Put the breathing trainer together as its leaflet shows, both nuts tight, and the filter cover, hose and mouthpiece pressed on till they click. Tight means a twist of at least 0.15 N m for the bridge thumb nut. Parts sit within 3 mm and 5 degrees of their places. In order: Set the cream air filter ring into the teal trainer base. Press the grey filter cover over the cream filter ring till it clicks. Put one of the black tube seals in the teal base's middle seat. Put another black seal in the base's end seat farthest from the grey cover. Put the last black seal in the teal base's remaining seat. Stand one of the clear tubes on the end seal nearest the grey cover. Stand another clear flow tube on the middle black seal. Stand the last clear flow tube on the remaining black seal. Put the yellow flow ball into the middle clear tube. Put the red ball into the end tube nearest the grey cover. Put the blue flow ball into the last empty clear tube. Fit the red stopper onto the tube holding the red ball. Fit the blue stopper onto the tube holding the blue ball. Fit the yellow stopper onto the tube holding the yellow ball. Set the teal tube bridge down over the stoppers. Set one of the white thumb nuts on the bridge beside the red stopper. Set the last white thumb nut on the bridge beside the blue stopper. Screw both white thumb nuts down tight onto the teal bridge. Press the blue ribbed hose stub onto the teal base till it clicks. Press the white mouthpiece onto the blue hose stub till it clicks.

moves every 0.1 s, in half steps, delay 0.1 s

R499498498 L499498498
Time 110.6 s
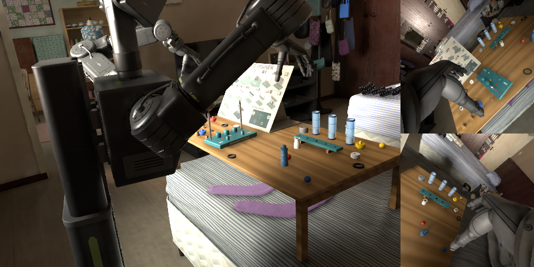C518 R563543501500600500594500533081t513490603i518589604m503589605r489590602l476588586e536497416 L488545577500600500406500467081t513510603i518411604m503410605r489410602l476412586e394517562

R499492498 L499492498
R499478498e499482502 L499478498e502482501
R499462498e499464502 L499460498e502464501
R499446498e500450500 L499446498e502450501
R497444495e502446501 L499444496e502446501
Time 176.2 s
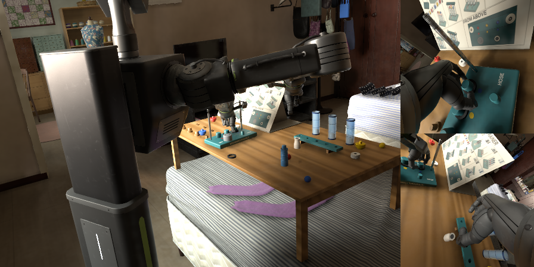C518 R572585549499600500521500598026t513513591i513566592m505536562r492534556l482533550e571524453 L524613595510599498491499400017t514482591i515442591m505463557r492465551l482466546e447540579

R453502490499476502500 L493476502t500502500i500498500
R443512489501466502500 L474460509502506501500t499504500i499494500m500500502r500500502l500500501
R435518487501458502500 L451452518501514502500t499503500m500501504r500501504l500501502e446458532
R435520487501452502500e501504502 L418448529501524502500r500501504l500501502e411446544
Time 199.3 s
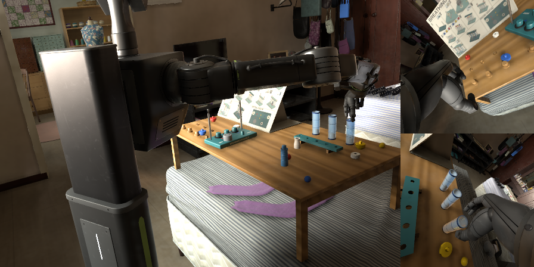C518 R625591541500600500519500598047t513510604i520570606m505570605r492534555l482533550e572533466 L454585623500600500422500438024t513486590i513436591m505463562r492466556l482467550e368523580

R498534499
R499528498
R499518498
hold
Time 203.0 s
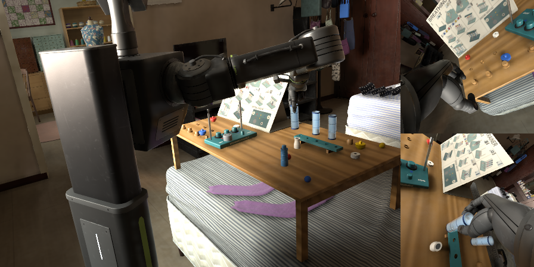C518 R576583558501600499515500599021t513521604i520555606m505556605r491535547l482535543e571520462 L454585623500600500422500438024t513486590i513436591m505463562r492466556l482467550e368523580

R350490546501496502500e484474574
R350492546501496502500e479476582
R350492546501496502500e473478590
R350492546500496500500e467480596
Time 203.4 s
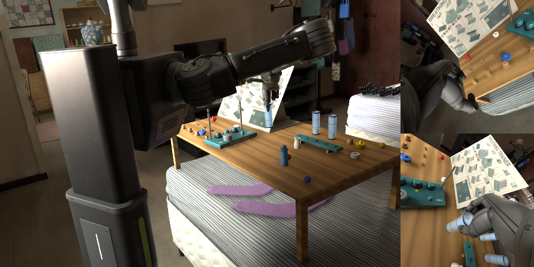C518 R553582566501600500513500599021t513521604i520555606m505556605r491535547l482535543e569516473 L454585623500600500422500438024t513486590i513436591m505463562r492466556l482467550e368523580

R350492546500496500500e458482602
R353492545500496500500e452484604
R358494542502496501500e449490599
R369498540e446494594
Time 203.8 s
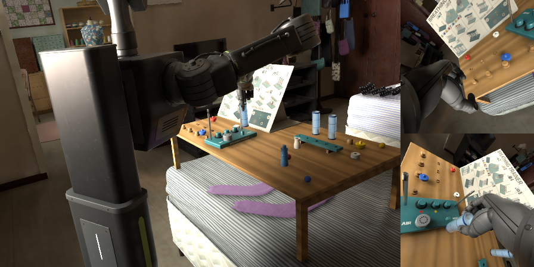C518 R530581574501600499511501599021t513521604i520555606m505556605r491535547l482535543e563513488 L454585623500600500422500438024t513486590i513436591m505463562r492466556l482467550e368523580

R385504534e447500584
R408514526501498502500
R434524518
R460528509
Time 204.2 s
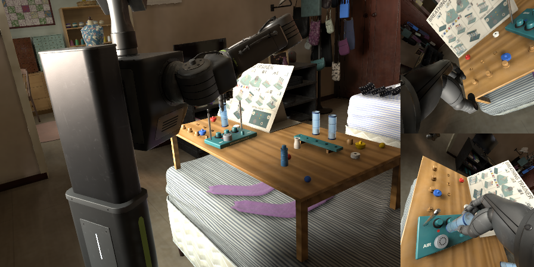C518 R511581580501600500510500599021t513521604i520555606m505556605r491535547l482535543e555512502 L454585623500600500422500438024t513486590i513436591m505463562r492466556l482467550e368523580

R480524502
R494516500
R499508498
hold
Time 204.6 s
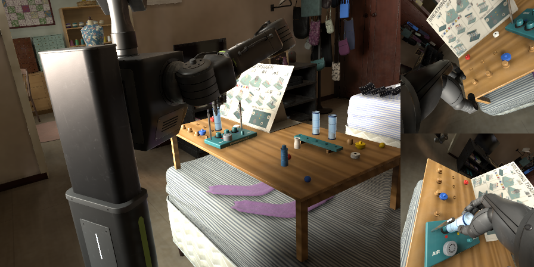C518 R506585581500600500510500600021t513521604i520555606m505556605r491535547l482535543e553515506 L454585623500600500422500438024t513486590i513436591m505463562r492466556l482467550e368523580

hold
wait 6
R503498497
hold
Ri498488496m500491497r500501499
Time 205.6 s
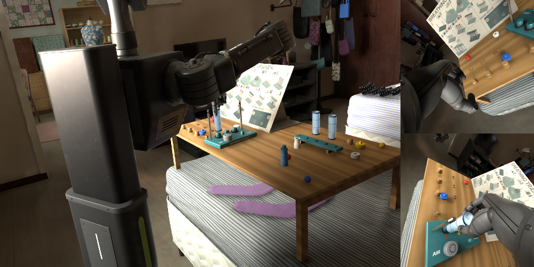C518 R506586581500600500510500600021t513521604i520555606m505556605r491535547l482535543e553515506 L454585623500600500422500438024t513486590i513436591m505463562r492466556l482467550e368523580

hold
R501500496
hold
hold
hold
